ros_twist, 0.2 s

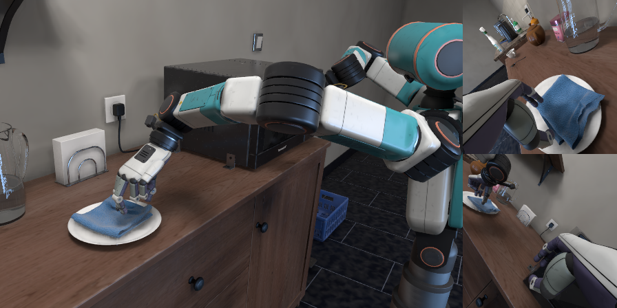R 439 37 185, 24 9 -97, 91 33 26, 26, tips 15 27 122, 24 68 123, 6 68 123, -9 32 79, -18 32 71. L 576 483 66, 9 -4 -100, -11 -99 3, 55, tips 15 -13 122, 24 -83 123, 6 -83 123, -9 -32 78, -18 -32 71. Camera -11 1028 469, 50 -80 -34, -83 -55 6

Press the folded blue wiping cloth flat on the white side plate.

right_twist: {linear: {x: 0.000, y: 0.000, z: 0.000}, angular: {x: 0.00, y: 0.00, z: 0.00}}
right_gripper: {position: 0.026}
right_thumb: {thumb_x: 0.000, thumb_y: 0.000, thumb_z: 0.000}
right_index: {index_x: 0.000, index_y: 0.000, index_z: 0.000}
right_middle: {middle_x: 0.000, middle_y: 0.000, middle_z: 0.000}
right_ring: {ring_x: 0.000, ring_y: 0.000, ring_z: 0.000}
right_little: {little_x: 0.000, little_y: 0.000, little_z: 0.000}
left_twist: {linear: {x: -0.008, y: 0.000, z: -0.057}, angular: {x: 0.00, y: -0.23, z: -0.16}}
left_gripper: {position: 0.060}
left_thumb: {thumb_x: 0.000, thumb_y: 0.000, thumb_z: 0.000}
left_index: {index_x: 0.000, index_y: 0.000, index_z: 0.000}
left_middle: {middle_x: 0.000, middle_y: 0.000, middle_z: 0.000}
left_ring: {ring_x: 0.000, ring_y: 0.000, ring_z: 0.000}
left_little: {little_x: 0.000, little_y: 0.000, little_z: 0.000}
